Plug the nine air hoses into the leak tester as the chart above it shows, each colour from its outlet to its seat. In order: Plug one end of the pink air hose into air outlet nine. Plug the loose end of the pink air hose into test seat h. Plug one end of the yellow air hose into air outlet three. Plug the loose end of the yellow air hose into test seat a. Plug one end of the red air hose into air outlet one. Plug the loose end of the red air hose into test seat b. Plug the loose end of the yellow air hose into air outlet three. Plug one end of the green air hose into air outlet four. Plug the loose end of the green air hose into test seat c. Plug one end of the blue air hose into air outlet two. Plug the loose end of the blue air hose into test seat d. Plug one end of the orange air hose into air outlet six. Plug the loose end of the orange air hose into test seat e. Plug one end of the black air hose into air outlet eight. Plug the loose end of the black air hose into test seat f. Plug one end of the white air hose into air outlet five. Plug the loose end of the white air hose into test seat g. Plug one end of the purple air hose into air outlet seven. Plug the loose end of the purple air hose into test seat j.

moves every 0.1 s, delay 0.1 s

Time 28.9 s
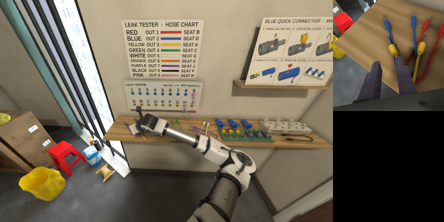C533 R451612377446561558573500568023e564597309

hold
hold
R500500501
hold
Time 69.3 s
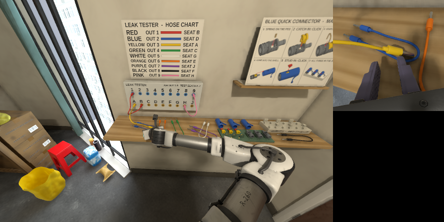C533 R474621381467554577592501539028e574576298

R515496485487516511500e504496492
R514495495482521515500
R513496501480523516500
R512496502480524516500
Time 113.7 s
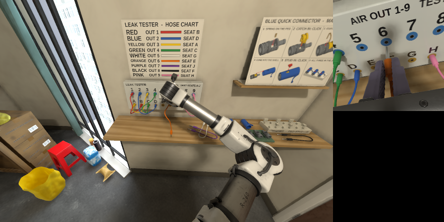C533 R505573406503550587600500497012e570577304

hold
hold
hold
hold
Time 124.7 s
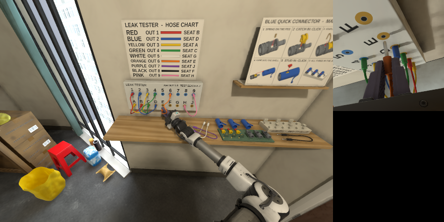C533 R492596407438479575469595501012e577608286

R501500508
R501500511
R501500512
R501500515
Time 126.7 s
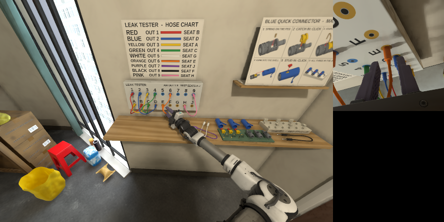C533 R499598406440484579475597500027e579603285

R517504453494510479500e496551450
R522501453494510474496e507511455
R525499457494506470500e522463462
R526498466495501468500e530426466
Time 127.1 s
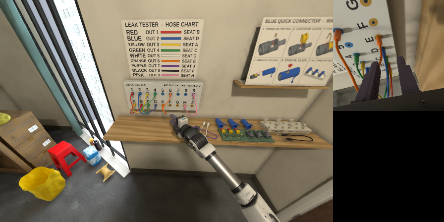C533 R508599386451510587508599493027e581621263

R526498475496496467500e524416473
R526496480497493467500e514418476
R525494484497490468500
R526493487497489468500e498430485
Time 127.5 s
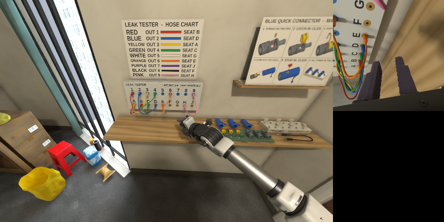C533 R520598375457536583554583492023e590588250

R527493488497489468500
R528494488497489469500
R528494488498489469500
R528493488498489468500
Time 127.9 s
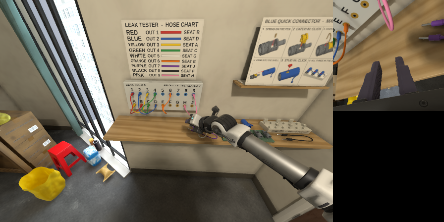C533 R530595370465555576584554499023e589565244

R528492489497489468500
R529491489497489469500
R522494492498492477500
hold
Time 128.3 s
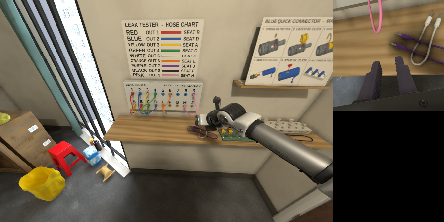C533 R544591365485571569599505516023e586554241

R502500500500499498500
hold
hold
hold
B500499500
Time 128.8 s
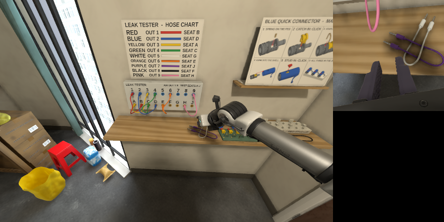C533 R545591365487572569598500518023e585552240

B500496500
B500492500
B500488500
B500484500
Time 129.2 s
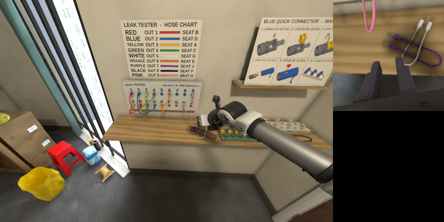C533 R545591365487572569598500518023e585552240

B500480500
B500477500
B500474500
B500470500
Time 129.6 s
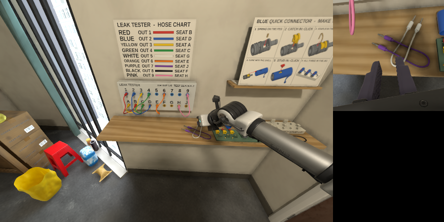C533 R545591365487572569598500518023e585552240

B500467500
B500465499
B500463499
B500461500
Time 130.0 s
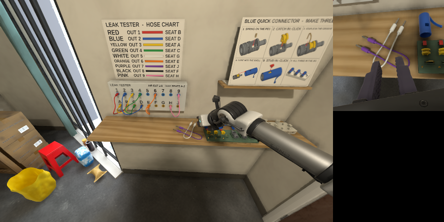C533 R545591365487572569598500518023e583552240

B500459500
B500458500
B500457500
B500456500
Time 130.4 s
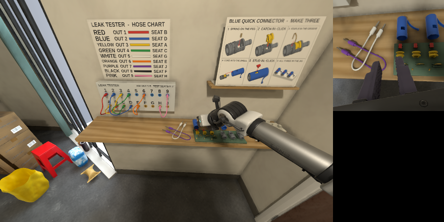C533 R545591365487572569598500518023e583552240

B500456500
B500456500
B500457499
B500458499
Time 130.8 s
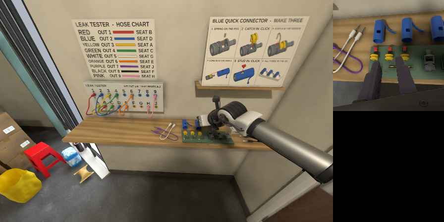C533 R545591365487572569598500518023e585552240

B500459500
B500460500
B500462500
B500465500
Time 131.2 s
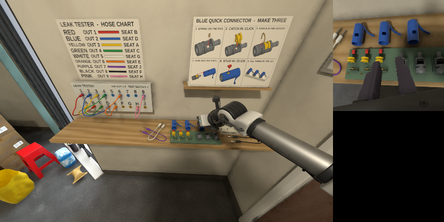C533 R545591365487572569598500518023e583552240

B500467500
B500470500
B500473500
B500476500
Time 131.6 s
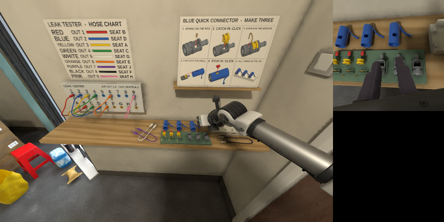C533 R545591365487572569598501518023e585552240

B500479500
B500483499
B500487499
B500491500
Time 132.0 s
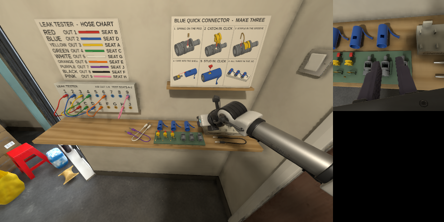C533 R545591365487572569598501518023e584552240

B500495501
hold
hold
hold
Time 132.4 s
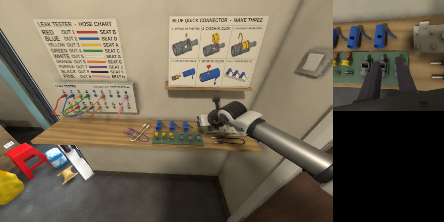C533 R545591365487572569598500518023e585552240

hold
R515502500498487498500e509529502
R530505500496474496500e514548507
R538508499496469496500e512548512
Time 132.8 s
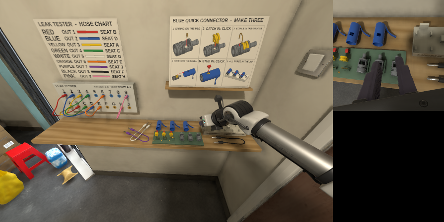C533 R550592365480573565595499530023e587557241

R538508498496467495500
R538509498496466495500
R539511498496466495500
R538516498495466495500
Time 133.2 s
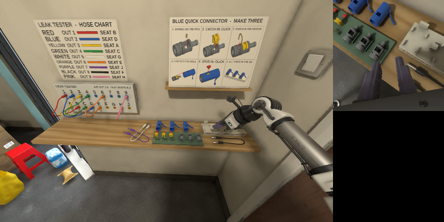C533 R566596364458579545569496572023e590574249

R536521499495466494500
R533527500496467494500
R530531500496469494500
R522528500496475495500
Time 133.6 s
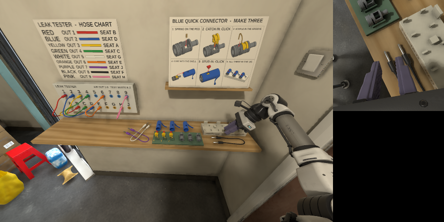C533 R582606364448584516525498597023e588577268

R514521500497483496500
R508512500499491497500
hold
hold
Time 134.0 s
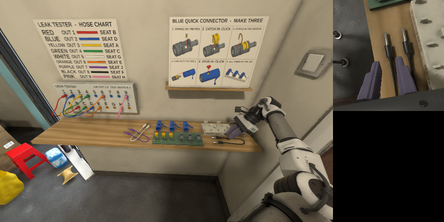C533 R587613364449586502503500600023e584578280

R497514500
R494528500
R491529501
R488520501
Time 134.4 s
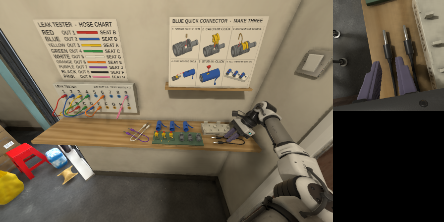C533 R585621364450586501503500600023e585581279

R486514500
R486511500500500500477
R491506500
hold
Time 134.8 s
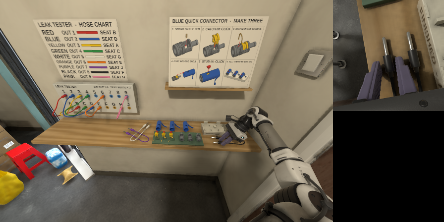C533 R579627364450586501503500600023e585586276

hold
hold
hold
hold
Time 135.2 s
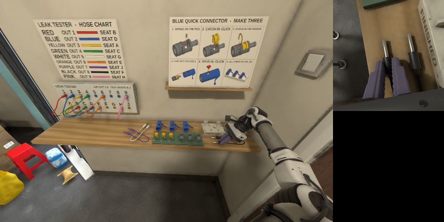C533 R579627364450586502503500600012e585586276

R500500501e499508503
Re497521505
Re496525506
Re495523507
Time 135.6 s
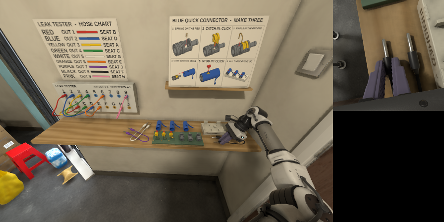C533 R579627364450586502503500600012e585590277

Re494522508
R501495500e494516507
R502477501500502501500e501488503
R503460501500505503500e506465496
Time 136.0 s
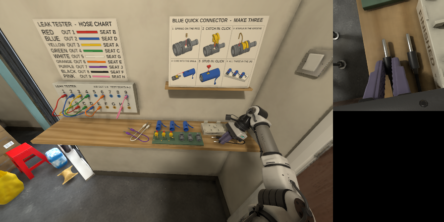C533 R579625364449586502504500600012e582599280

R503453500500507503500e506461496
R503453500500507504500
R501452502501509504500
R499450502502512504500
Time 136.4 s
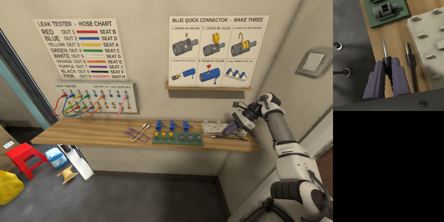C533 R581604365446584507514501599012e584584279

R497448503502516504500
R497447504502518504500
R496446505502520504500
R494445505502522504500
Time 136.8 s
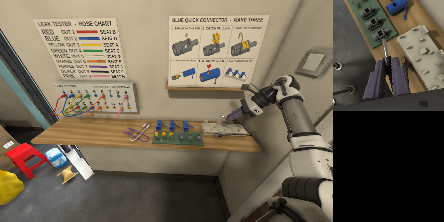C533 R580581366445580523538499592012e585575276

R492445504502524504500
R489449504502526504500
R479457505502528503500
R469467505501530502500
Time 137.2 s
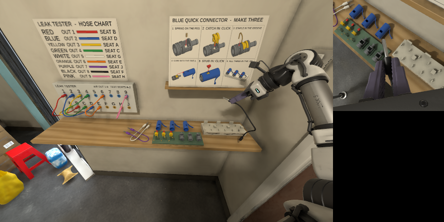C533 R575558368454576545570500572012e586565270

R460480505499531500500
R455490505499530500500
R452496505498529500500
R453499504498528500500e489470500
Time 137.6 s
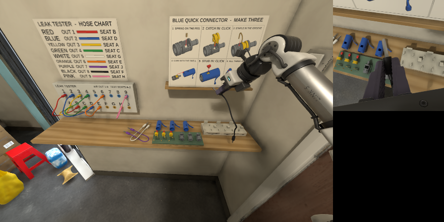C533 R557550370478577560594501533012e585555260

R458500504498525499500e490480514
R467500503498520500500e491489521
R480500502499513500500e494495517
R490499501500506500500e497500511
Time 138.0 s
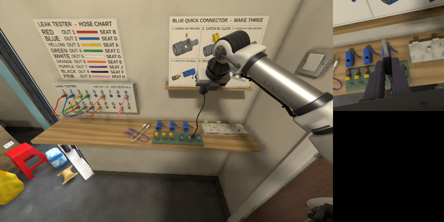C533 R540550371500579562600500500012e581545264

Re499501505
hold
hold
R500501500499501500500
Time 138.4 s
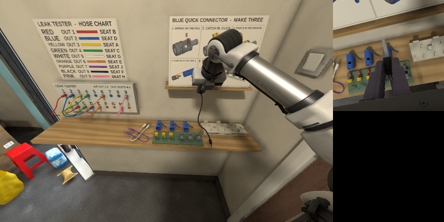C533 R539550371502579562600500497012e580545267

hold
R500500500500500500500
hold
hold
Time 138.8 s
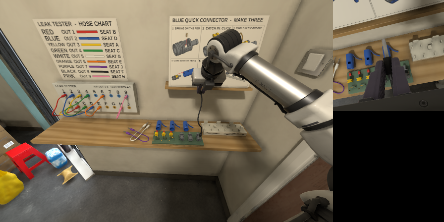C533 R539550371502579561600500496012e580545267

hold
hold
hold
hold
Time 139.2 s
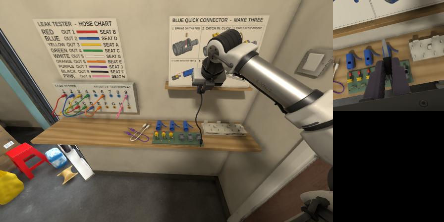C533 R539550371502579561600500496012e580545267

hold
hold
hold
hold
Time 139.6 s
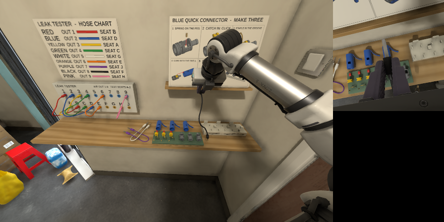C533 R539550371502579561600500496012e580545267

hold
hold
hold
hold
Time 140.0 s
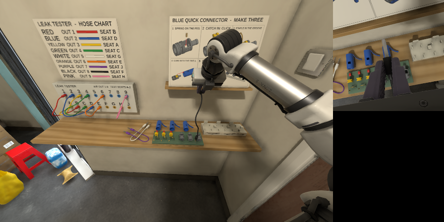C533 R539550371502579561600500496012e580545267

hold
hold
hold
hold
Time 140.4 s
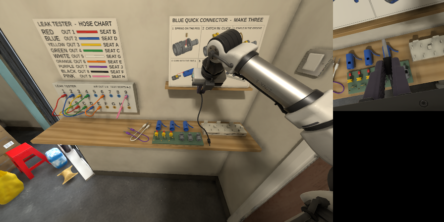C533 R539550371502579561600500496012e580545267

hold
hold
hold
hold
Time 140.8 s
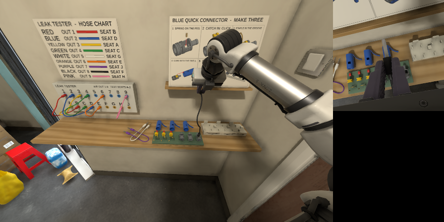C533 R539550371502579561600500496012e580545267

hold
hold
hold
hold
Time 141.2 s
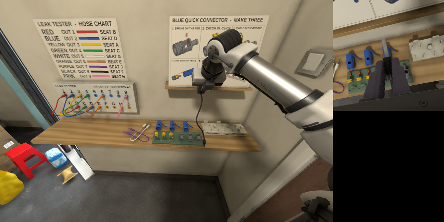C533 R539550371502579561600500496012e580545267

hold
hold
Re502505504
Re503511509
